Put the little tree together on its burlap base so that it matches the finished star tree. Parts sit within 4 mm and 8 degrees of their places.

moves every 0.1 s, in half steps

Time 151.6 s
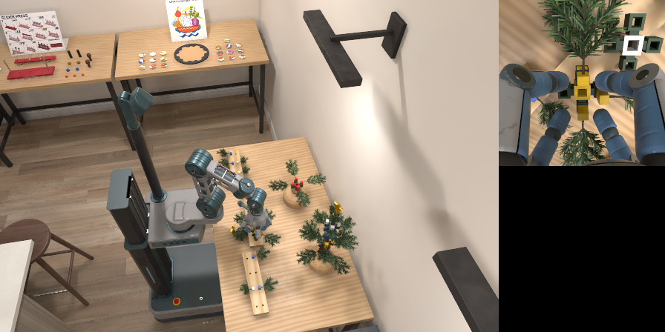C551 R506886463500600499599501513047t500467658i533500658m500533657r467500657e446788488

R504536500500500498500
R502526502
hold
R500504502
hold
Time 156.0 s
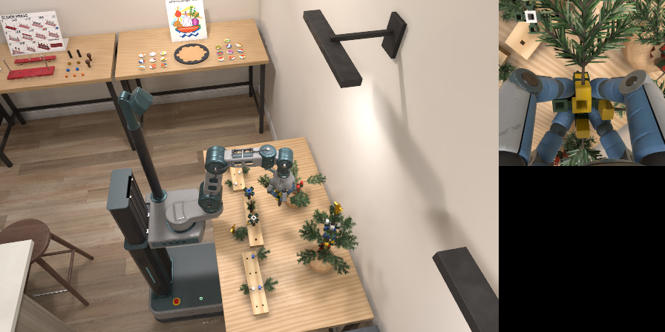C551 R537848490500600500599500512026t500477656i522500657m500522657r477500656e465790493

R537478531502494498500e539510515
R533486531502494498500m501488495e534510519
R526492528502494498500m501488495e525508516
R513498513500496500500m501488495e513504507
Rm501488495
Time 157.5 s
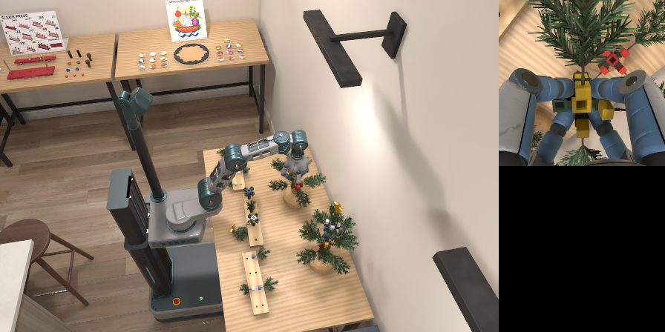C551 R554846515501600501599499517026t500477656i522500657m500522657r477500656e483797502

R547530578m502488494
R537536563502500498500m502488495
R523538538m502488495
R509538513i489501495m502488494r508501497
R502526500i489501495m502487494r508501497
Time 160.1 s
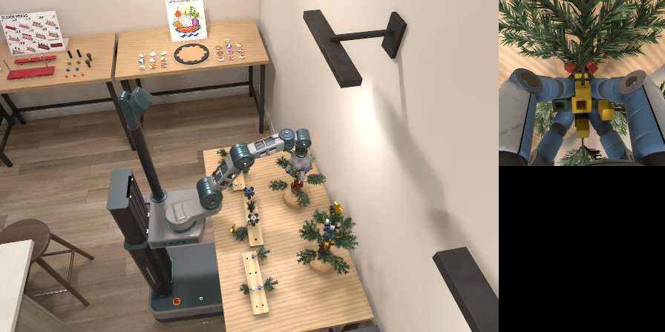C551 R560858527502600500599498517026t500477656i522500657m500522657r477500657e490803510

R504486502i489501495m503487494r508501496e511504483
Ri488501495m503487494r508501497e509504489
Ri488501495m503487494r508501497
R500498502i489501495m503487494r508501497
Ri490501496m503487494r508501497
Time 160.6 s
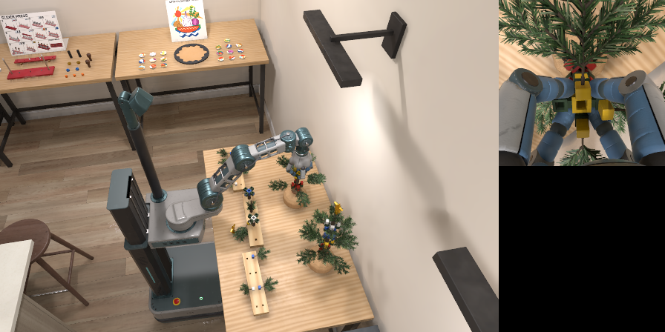C551 R561857528502600500599498517026t500477656i522500657m500522657r477500657e491804508

Ri490501496m503487494r508501497
Ri489501495m503487494r508501497
R500502500i488501495m503487494r508501497
R502504498i489501495m503487494r508501497
R502506498500500502500i489501495m503487494r508501497
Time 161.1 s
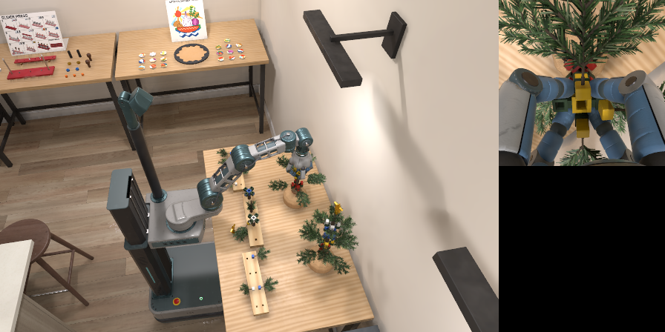C551 R561857527502600500599498517026t500477656i522500657m500522657r477500657e491804508

R502506498i489501495m503487494r508501497
R502506500i489501495m503487494r508501497
R500506500i489501495m503487494r508501497
R500506500i489501495m503487494r508501497
R500508498i490501496m503487494r507501497
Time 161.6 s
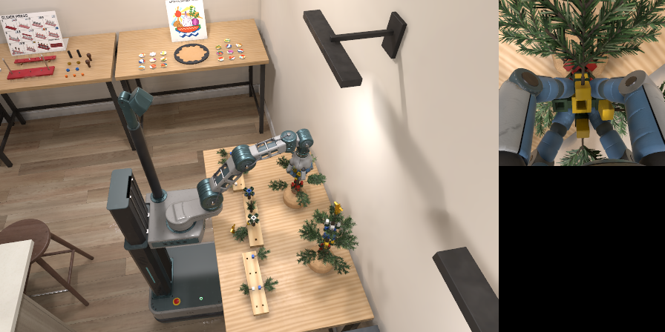C551 R561859527501600500599499517026t500477656i522500657m500522657r477500657e492805508

R500500500i490501496m503487494r507501497
R500498500500500500500i490501496m503487494r507501497
Ri489501495m503487494r507501497
Ri489501495m503487494r507501497
R500500500i489501495m503487494r507501497
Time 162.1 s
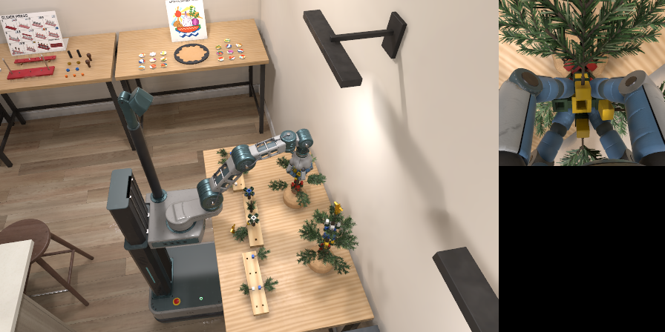C551 R561858527501600501599498517026t500477656i522500657m500522657r477500657e492804508

Ri489501495m503487494r507501497
Ri490501496m503487494r507501497
R498496500i490501495m503487494r507501497
R494490501i489501495m503487494r507501497
R492488501500500498500i489501495m503487494r507501497
Ri490501496m503487494r507501497
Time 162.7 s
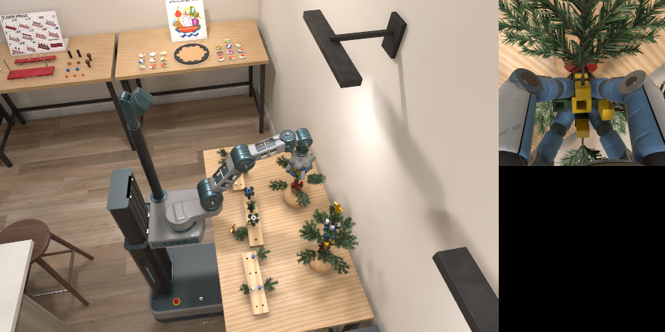C551 R560857527502600501599498517026t500477656i522500657m500522657r477500657e490803508

Ri490501496m503487494r507501497
Ri490501496m503487494r507501497
Ri489501495m503487494r507501497
R500500500i489501495m503487494r507501497
R502504502498500502500i489501495m503487494r507501497
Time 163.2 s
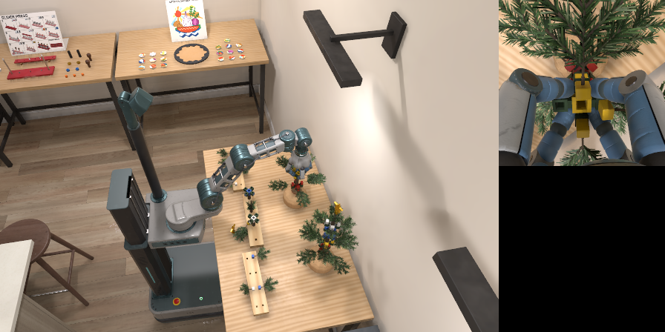C551 R560857528502600501599498517026t500477656i522500657m500522657r477500657e490803508

R504506504i489501495m503487494r507501497
R504506502i489501495m503487493r507501497
R502504500i489501495m503487493r507501497
R500504498i489501495m503487493r507501497
R500506500i490501496m503487494r507501497
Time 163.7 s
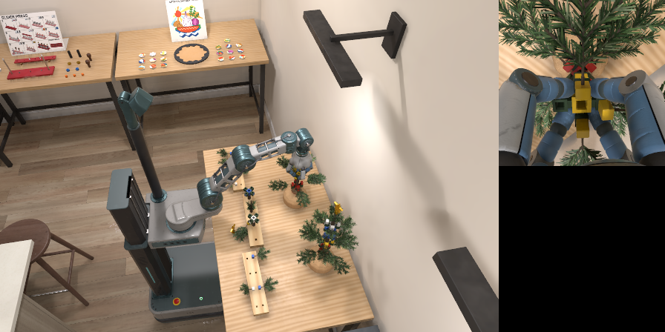C551 R561858528501600500599499517026t500477656i522500657m500522656r477500657e492805508

R498506500i490501496m503487494r507501497
R498508500i490501495m503487494r507501497e499504508
R500510500i489501495m503487494r507501497e501508512
R498512502i490501496m503487494r507501497e501510510
R500510498i490501496m503487494r507501497e501508508
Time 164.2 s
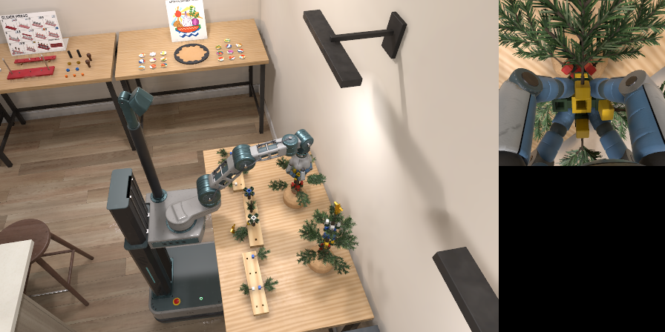C551 R561861528501600500599499517026t500477656i522500657m500522656r477500657e492806510

R500510496i490501496m503487494r507501497e501508508
R500510498i489501495m503487494r507501497e501508508
Ri489501495m503487494r507501497e502508504
R500504498i490501495m503487494r507501497
Ri491501496m503487494r507501497
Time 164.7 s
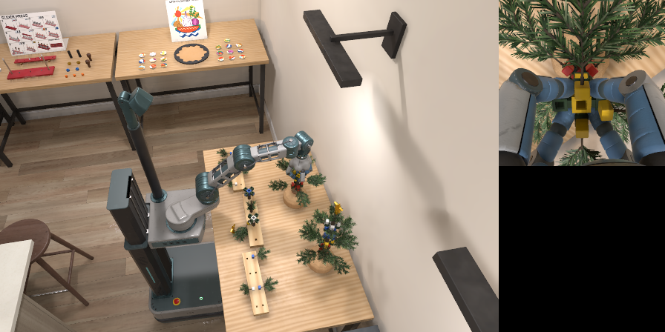C551 R561863528502600500599499517026t500477656i522500657m500522656r477500657e492808511

Ri491501496m503487494r507501497
Ri491501496m503488494r506501497
Rt500502499i496501498m502494497r503501498
Rt500499500i501500500m500501500r499500500
Rt500498500i502500500m500502500r498500500
Rt500496500i504500500m500504500r496500500
Rt500492500i510500500m500509500r492500500
Rt500492501i511500500m500510501r492500501
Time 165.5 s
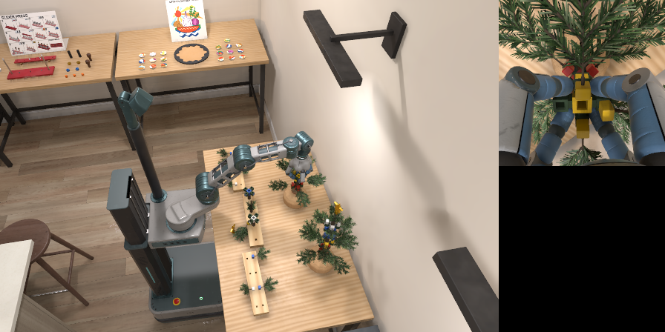C551 R561863528501600500599499517035t500472656i526500657m500526657r473500657e492808511

Rt500495501i507500500m500507501
hold
R500492502
R500482502
R500472498e498480478
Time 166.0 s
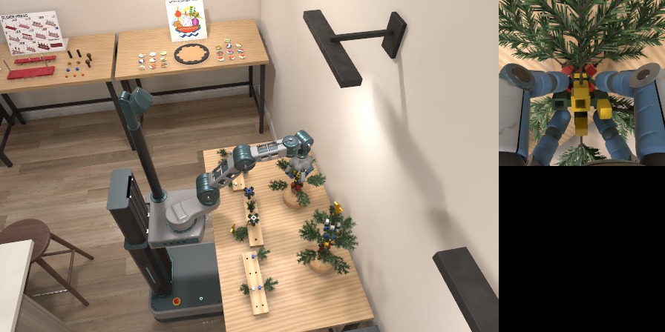C551 R561861528501600500599499517047t500467657i533500657m500533657r467500657e492806510

R498466498e496484478
R492460497
R486456497
R480456498
R473458490
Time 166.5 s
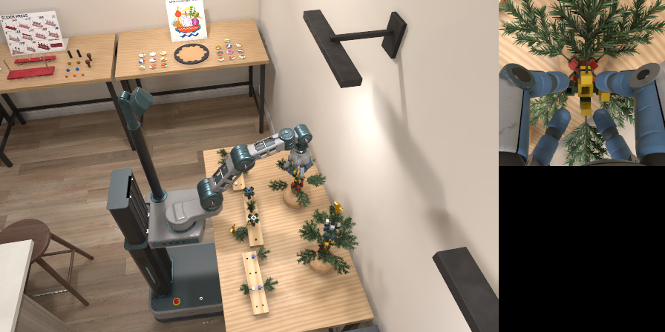C551 R558851527501600500599499517047t500467657i533500657m500533657r467500657e490803507

R463464487
R451470486
R443476485
R438484481
R455492486
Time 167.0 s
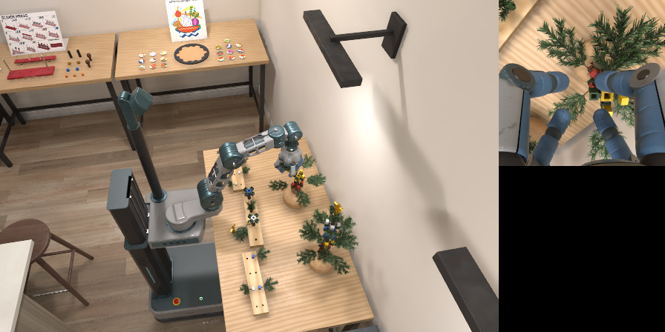C551 R545844523502600500599498517047t500467657i533500657m500533657r467500657e477794503

R477496494
hold
hold
R498500498
R489500489
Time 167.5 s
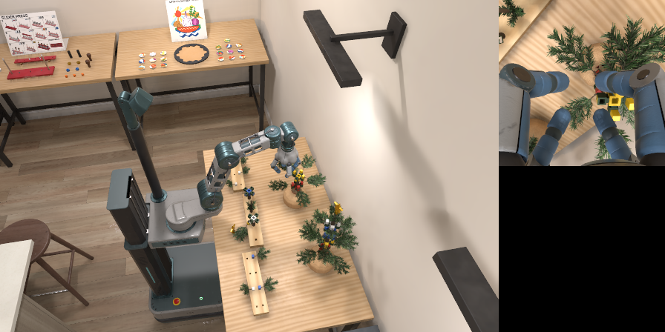C551 R542843522501600500599499517047t500467657i533500657m500533657r467500657e474793503

R478502478500502500500
R469510470500504500500
R467516467500506502500
R469520466500506502500e462492503
R465526463500506502500e449494538
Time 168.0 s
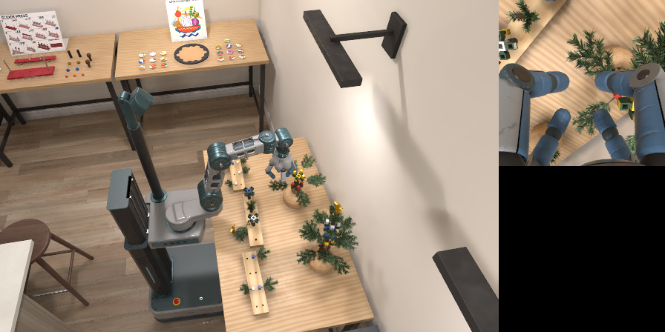C551 R535846515501600500599499513047t500467657i533500657m500533657r467500657e465790500

R444536453500504502500e433492536
R427546438e423490510
R426552426
R430558430498498500500
R434562433498496500500
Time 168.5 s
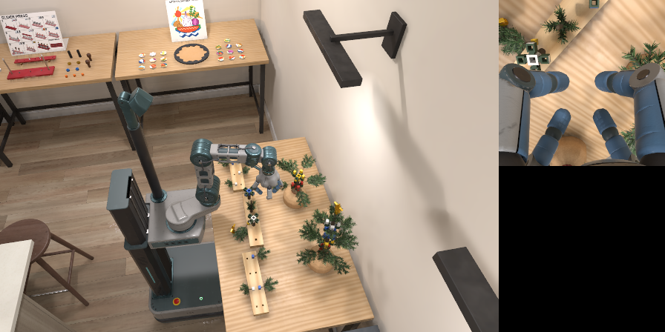C551 R518859499501600501599499512047t500467657i533500657m500533657r467500657e446788503

R436564431498496502500
R440562435
R447558446
R463550467
R478538482
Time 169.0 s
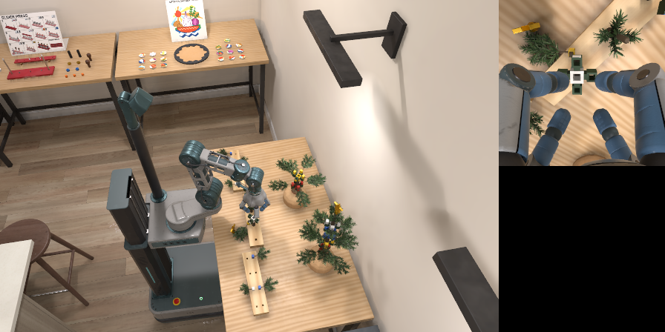C551 R504875484500600501599500514047t500467657i533500657m500533657r467500657e437790502

R492520495
hold
hold
R500504500
R500526500
